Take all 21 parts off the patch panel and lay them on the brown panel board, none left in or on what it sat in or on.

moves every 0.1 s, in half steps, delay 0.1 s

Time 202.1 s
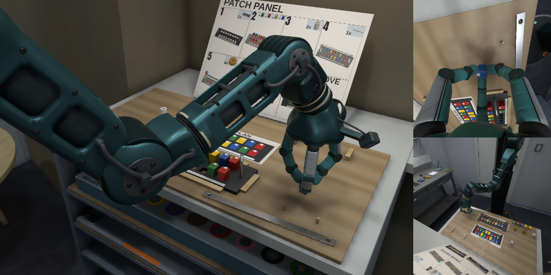C531 R545606385500600499404500472015t500483652i516509651m489506650e476567346

R498516500t501512494i487488492m506496497
R498506500t501512494i487488492
Rt501512494i487488491
Rt501512494i487488491m506496497
Rt501512494i487488491m506496497
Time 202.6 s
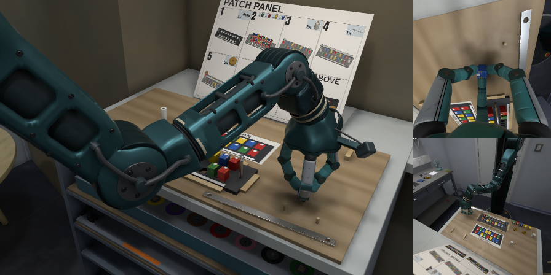C531 R545609386501600500404500472015t500483651i516509651m489506650e475568346

Rt500506497i493494496m503498498
Rt500499500i500500501m501500500
Ri501500500m499501500
Rt500499500i501501500m498501500
Rt500498500i501501500m498501500
Rt500498500i502501500m497502500
Rt500496500i504502500m497502501
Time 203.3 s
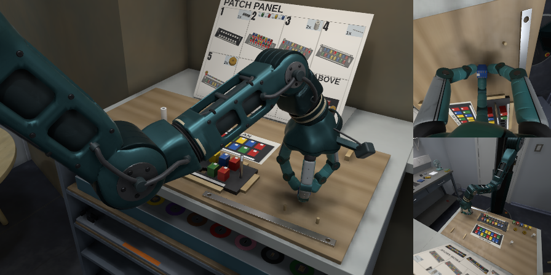C531 R545609386500600500404500472021t500480652i518510652m487507650e475568346

Rt500497500i503502500m496502501
Rm495503501
Rt500498500m495503501
R500492500m495503501
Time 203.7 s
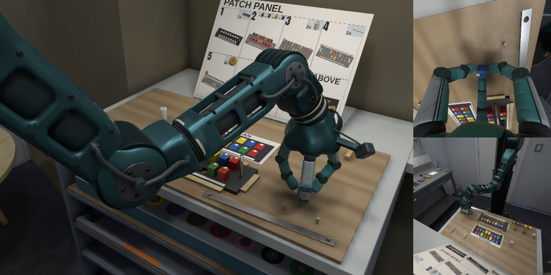C531 R545609386500600500404500472029t500476652i521512652m482510651e475568346

R500478500m497502501
R496454503i501500500m498501501
R487432505500496500500t500500501
R462430514500492500500
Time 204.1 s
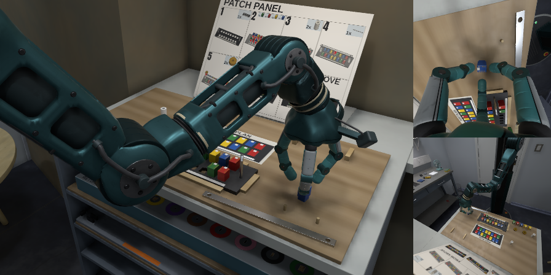C531 R544602386501600500404500472033t500475652i521512652m479512652e475568346

R432446526500492502500
R409470535500492502500
R399488537498490500500
R398500538498490500500
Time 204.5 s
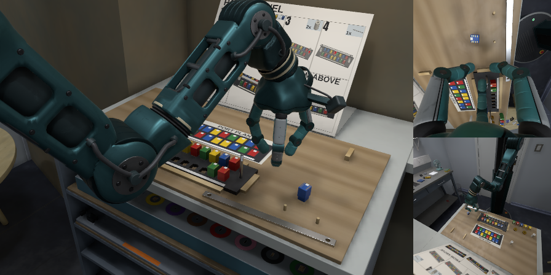C531 R529592392501600500406501466034t500475653i522513652m478512652e471569349

R398506540500490502500
R407522536500490502500
R424542528500492502500
R449556519500494502500
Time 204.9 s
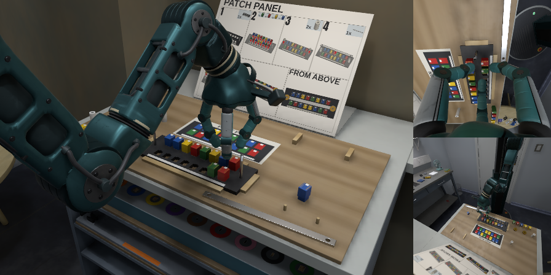C531 R508595400501600500409501459034t500475653i522513652m478512652e460573349

R473560510500496502500
R493550504
R500534500500498500500
R500518500
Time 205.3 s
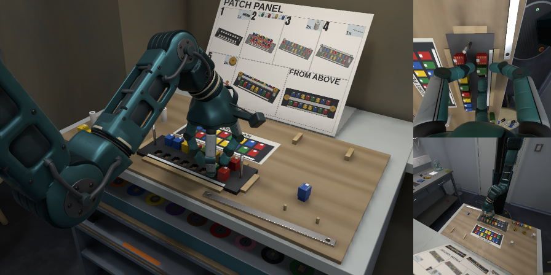C531 R503606402500600500410500457034t500475653i522513652m478512652e453576345

R500508500
Rt500499500
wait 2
Rt500505500i497498500m504498500
hold
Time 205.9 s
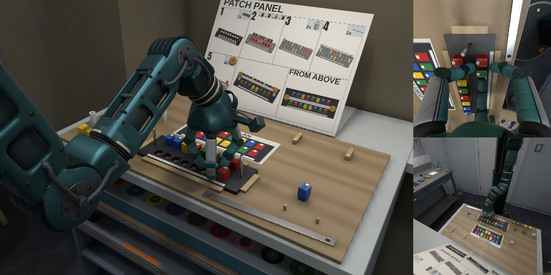C531 R503608402500600500410500456033t500476652i522513652m478512652e453577344

Rt500505500i497498500m504498500
Rt500505500i497498500m504498500
Ri497498500m504498500
R498500500t500500499i497498500
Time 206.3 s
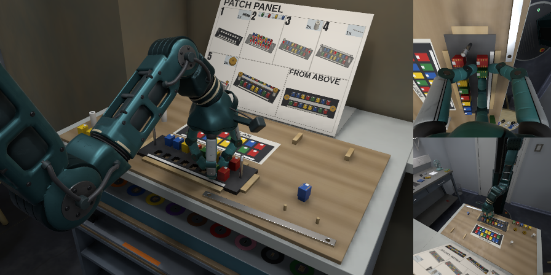C531 R503608402500600500410500456024t500481653i518511652m483510652e453577344

Rt500506497i494496497m506497497
Rt500517492i481489489m518490489
Rt500520490i479488487m519489487
hold
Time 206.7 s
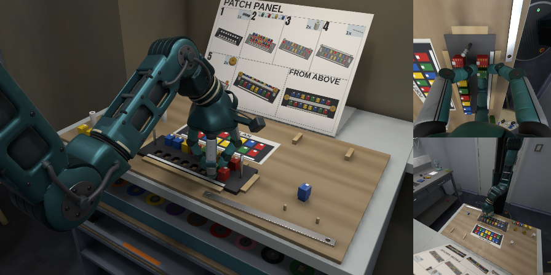C531 R503608402500600500410500456016t500483652i516509652m489507650e453577344

R504498497t500517491m515492491
R514498491m514492491
R518498488t500518491i480488487m515491490
R518498488t500519490i478487486m518489488
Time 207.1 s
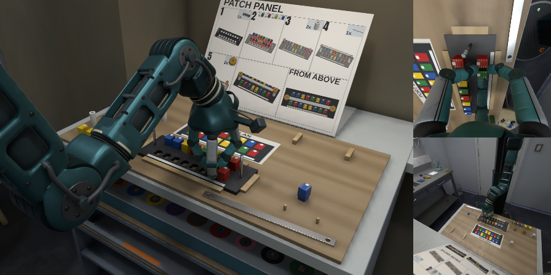C531 R504608401500600500410500456015t500483652i516509651m489506649e453577344

R509498494t500520489i477486484
R496498503i477486484
R493494504i477486485
R495488503
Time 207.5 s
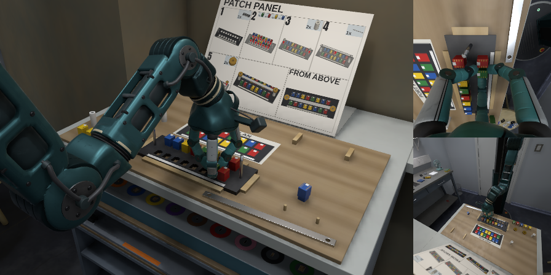C531 R504608402500600500410500456014t500484652i516509651m490506649e453577344

R498488500
hold
R500498500
hold
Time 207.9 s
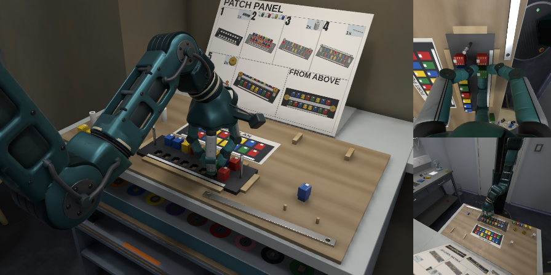C531 R503606402500600500410500456014t500484652i516509651m490506649e453577345

Ri477485485m517490489
R498492500t500518491i480487487m514491491
R500478500t500516492i482488489m512492493
R502458500500502500500i483488490m511493494
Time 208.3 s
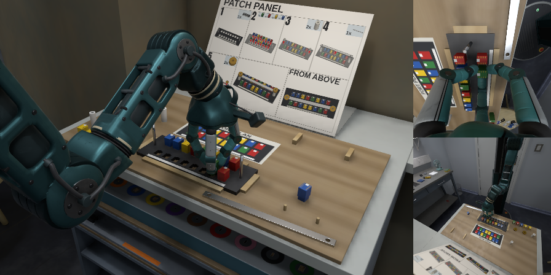C531 R503605402500600500410500456015t500483652i516509651m490506649e453576345

R506436499500504500500t500515493i484489490m510494494
R527432492500508500500t500514493i485489490m510494494
R559444482498510500500i485489491m509494494
R584466472498510502500i486489491m509494495
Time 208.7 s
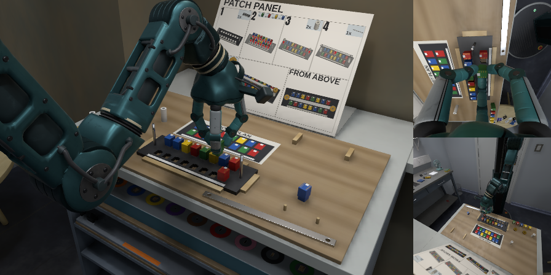C531 R507592401501600500408501460015t500483652i516509651m489506650e457574350

R596484470500508502500t500513493i486489491m508494495
R598502469500508500500t500513494i486489492
R594520468500510498500i486489492
R576542474500510498500i486489492m508495496
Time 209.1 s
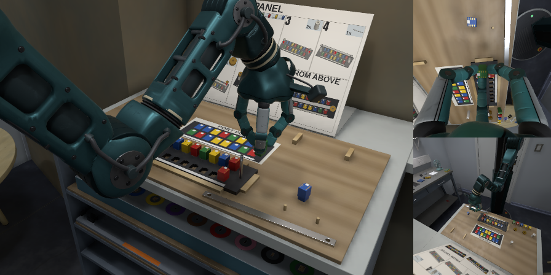C531 R528590394499600500406499466015t500483652i516509651m489506650e469569351

R552562483500508498500i486489492m508495496
R529568492500506498500i487489492m508495496
R511564496502504498500i487489492
R502550500502504498500i487489492m508494495
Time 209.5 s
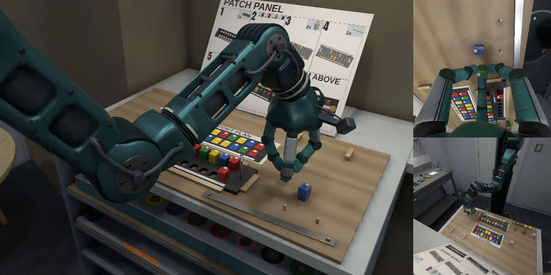C531 R538603391499600499404499471015t500483652i516509651m489506650e473568349

R498532500i487489492m508494495
R498516500i487489492
Ri487489492m508494496
Ri487489492m508494496
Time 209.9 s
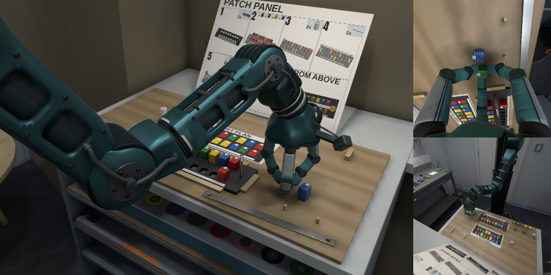C531 R538608390500600500404500473015t500483652i516509651m489506650e471570347

Ri487489492m508494496
Ri487489492m508494495
Rt500507497i493494496m504497498
Rt500499500i499500500m501500500
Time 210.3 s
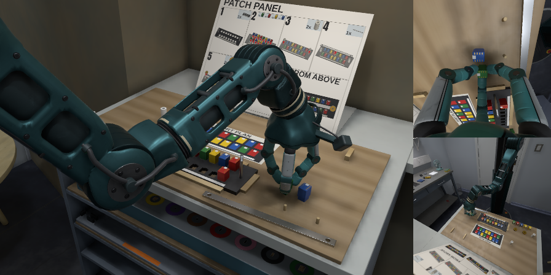C531 R538608391501600500404501473015t500483652i516509651m489506650e471570347

Ri501500500m499500500
Rt500499500i501501500m498501500
Rt500498500i501501500m498501500
Rt500497500i502501500m497502500
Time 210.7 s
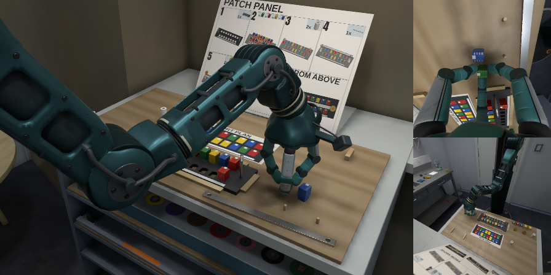C531 R538609390500600500404500473019t500481652i518510652m488507650e471570347

Rt500494500i505503500m493504501
Rm493504502
Ri502501501m494504502
hold
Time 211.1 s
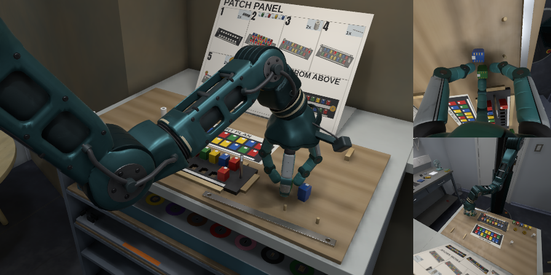C531 R538609390500600500404500473031t500475653i522513652m481511652e471570347

R500492500m498501500
R500480500m498501500
R498458502500496500500
R496434503500494500500
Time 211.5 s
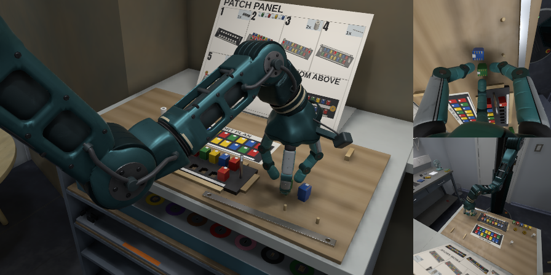C531 R538606390500600500404500472034t500475652i522513653m479512652e471570347

R481420506500490500500
R459420511500486500500
R434436516498484502500
R413464522498484502500
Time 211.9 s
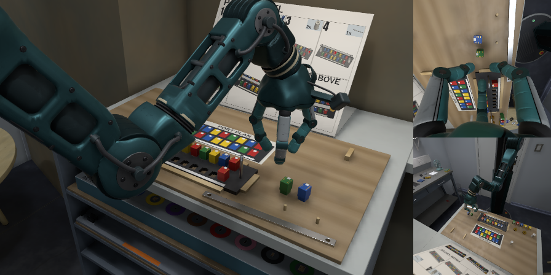C531 R532590392501600500407501464034t500475652i522513653m478513652e472568350

R405496526498484502500
R407524525500484502500
R426548519500486500500
R455570511500486500500
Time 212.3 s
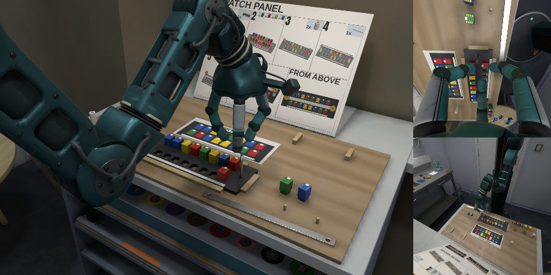C531 R512590398500600500412500453034t500475652i522513653m478513652e464572350

R480574504500488502500
R494566501500492502500
R500548500
R500532500
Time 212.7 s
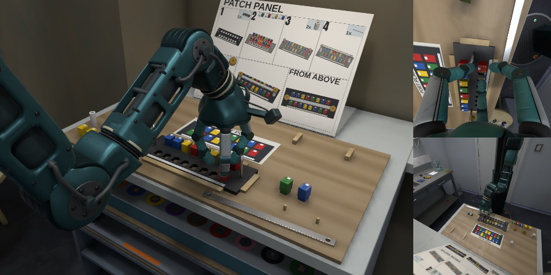C531 R508605399500600500415500447034t500475652i522513653m478513652e456576344

R500518500
hold
hold
Rt500497501
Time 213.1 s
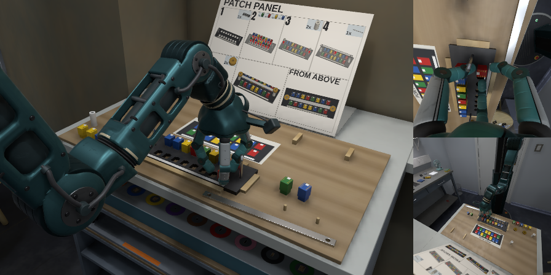C531 R508608398500600500415500447033t500477652i522513653m478513652e455577343

hold
Rt500503501i495497500m504498500
hold
R500502502t500504500i495497499m504498500
Rt500505500i495497500m504498500
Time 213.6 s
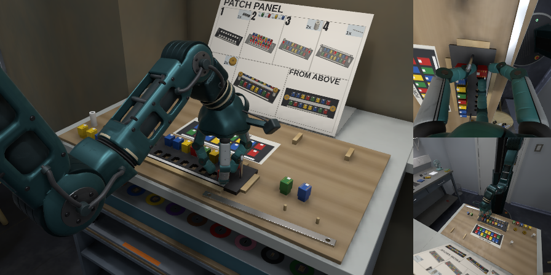C531 R508608398500600500415500447027t500479653i519511653m480511652e455577343

R500500502i499499499m504498500
Rt500501500i498499499m501500500
Rt500510495i484491491m513493493
Rt500519489i473484482m523487484
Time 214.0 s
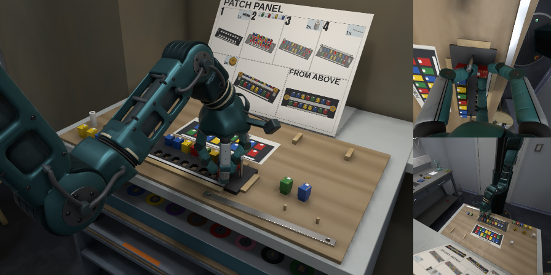C531 R508608399500600500415500447022t500482653i518511653m484509652e455577343

R505500497t500521488i471483480m524486483
R514498491t500517490i475486484m515491490
R518498488t500518490i474485483m516491489
R516498489t500519489i473484482m517490489
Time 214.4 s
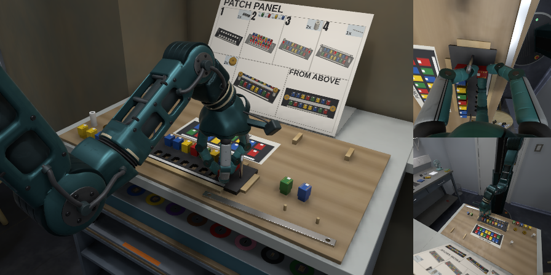C531 R509608398500600500415500447014t500484651i516509652m490506648e455577343

R509498494t500520488i472484481m518490488
R496498503t500521488i472483480
R493494506
R496488503i471483480m518490488
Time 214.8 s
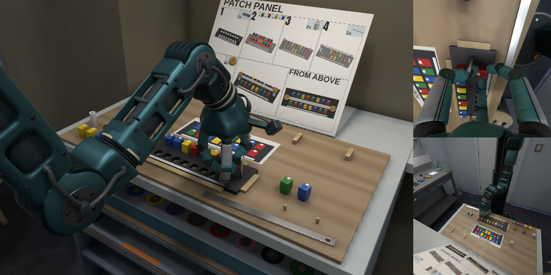C531 R509608398500600500415500447014t500484651i516509652m490505648e455577343

R498488500t500516492i477486486m512493493
R498494500t500514492i479487487m510495494
Ri479487487
Ri480487487m510495494
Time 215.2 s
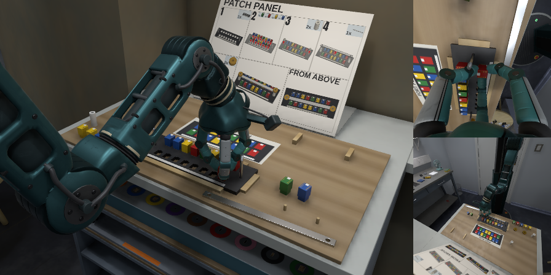C531 R508606399500600500415500447014t500484651i516509652m490506648e455577343

R500500500t500515492i479487487m511494494
R500490500t500513494i482488489m509495496
R500476500t500511495i484489491m507497497
R504454499500504500500t500510495i485490491m506497497
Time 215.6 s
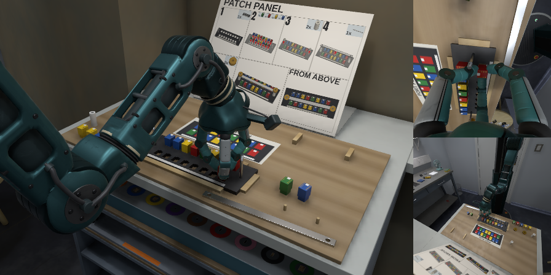C531 R508606399500600500415500447015t500483651i516509652m490506649e455577344

R510430498500510500500i486490492m505498497
R528420496500514500500t500509496i487490493m504498498
R554426495498516500500i487490493
R576460492498518500500i488491493m503499498
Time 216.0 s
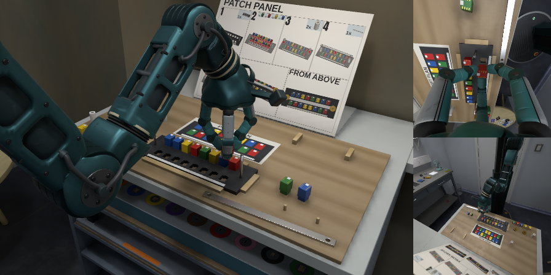C531 R511592398500600501412501453015t500483651i516509652m489506649e461573349

R585506488498518500500t501508496i488491493
R573548489500518500500t501509496i488490493m504498498
R548574494502516500500t501510495i486489492m505497498
R522582497500514498500t501511495i485488491m507497497
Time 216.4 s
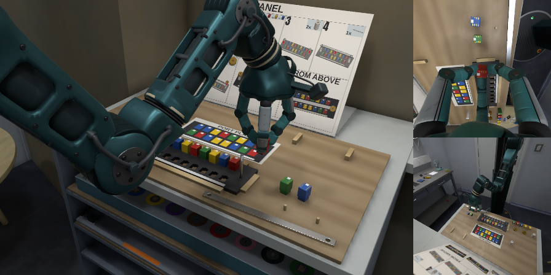C531 R527592396499600499406499465016t500483652i516509652m489506649e470568352

R506572499500510498500t501512494i484488490m507496496
R500554500t501512494i484488490
R498536500t501510495i487489492m504498498
R498522500t501508497i489491494m501500500
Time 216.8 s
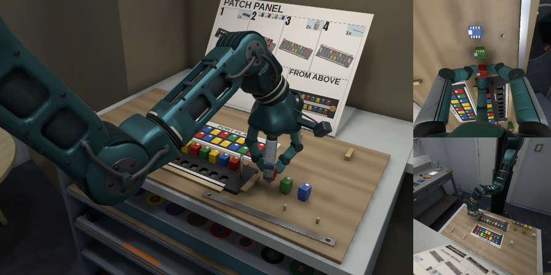C531 R530606396500600499404499472015t500483651i516509652m490506649e468570349

Ri489491494
Rt501508496i488490493m503499499
Rt501510495i487489492m505498498
Rt501511494i486488491m507497496
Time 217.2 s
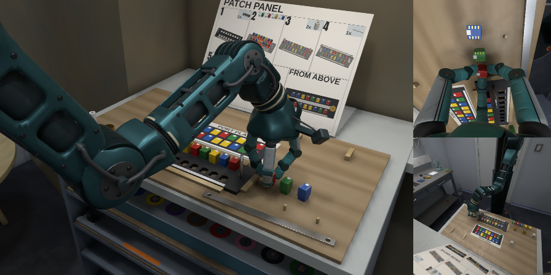C531 R530609396500600500404500472016t500483652i516509652m489506650e467571349

Rt500506497i493494496m503498498
Rt500500501i500500501m499500500
Rt500499500i501500500
Rt500498500i501501500m498501501
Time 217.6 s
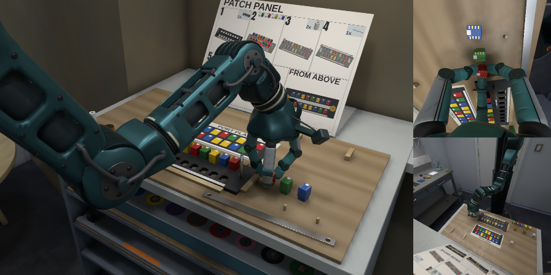C531 R530609396500600500404500472017t500483652i517510652m489506649e467571349

Rt500498499i501501499m497502500
Rt500497500i502501500
Rt500495500i504502500m494504501
Rt500495501m493504502
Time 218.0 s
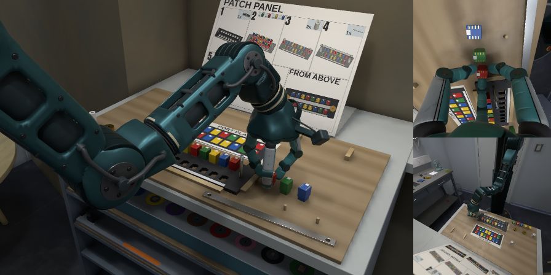C531 R530609396500600500404500472022t500480651i519511652m487508649e467571348

Ri502501500m494504503
hold
R500492500m498501501
R500480500
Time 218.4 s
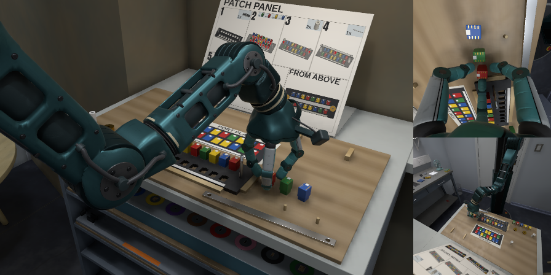C531 R530609396500600500404500472033t500475652i522513652m480512652e467571348

R498460502m499501500
R493438506500498500500
R473432520500496500500
R446444536500494500500
